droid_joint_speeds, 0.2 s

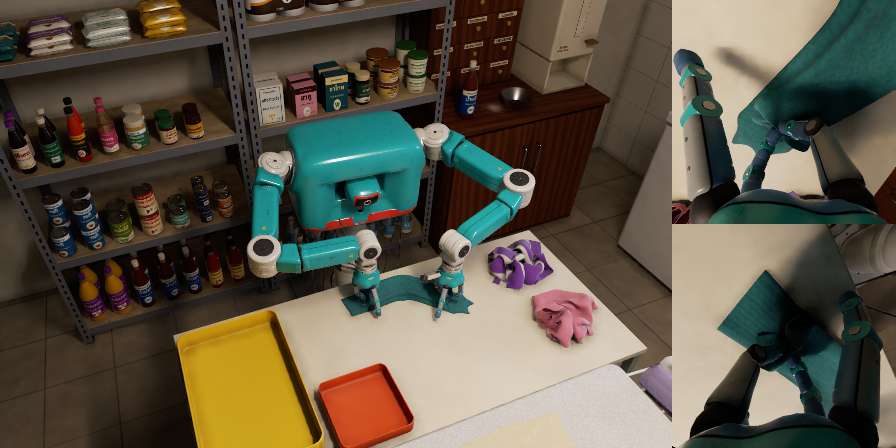R joints 73 33 -72 109 76 -90 -13, 379 -72 22, 0 0 -100, -20 98 0, 1, tips 0 -5 124, 75 0 122, 0 9 124, -75 0 122. L joints 76 47 -78 102 -97 81 -62, 450 166 22, 0 0 -100, -67 -75 0, 1, tips 0 2 120, 94 0 111, 0 -12 123, -97 0 107. Torso joints 405. Base. Camera 1488 -460 1307, -74 20 -64, 28 96 -2

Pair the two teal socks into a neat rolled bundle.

[-0.01, -0.02, -0.01, -0.03, -0.02, 0.01, -0.01, 1.00, 0.000, 0.000, 0.000, 0.000, 0.000, 0.000, 0.000, 0.000, 0.000, 0.000, 0.000, 0.000, -0.01, -0.01, -0.01, -0.05, -0.01, -0.02, -0.03, 1.00, 0.000, 0.000, 0.000, 0.000, 0.000, 0.000, 0.000, 0.000, 0.000, 0.000, 0.000, 0.000, 0.000, 0.000, 0.000, 0.00]
